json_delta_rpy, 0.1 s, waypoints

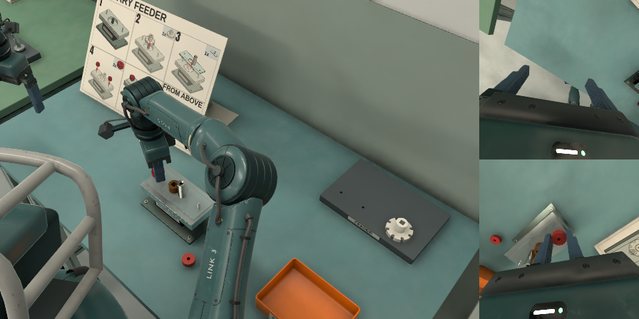R 463 53 89, 0 0 -100, 75 67 0, 27. L 473 396 179, 0 0 -100, 0 -100 0, 110. Base. Camera -117 -350 874, 63 23 -74, 35 -94 0

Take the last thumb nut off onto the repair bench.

{"right": {"position": {"x": -0.2, "y": 0.1, "z": -0.3}, "rotation": {"roll": 0.0, "pitch": 0.0, "yaw": 26.7}, "grip": 0.19}, "left": {"position": {"x": -0.4, "y": -0.4, "z": 0.3}}, "base": {"forward": -0.6, "left": 0.1, "turn_left": 0.0}}
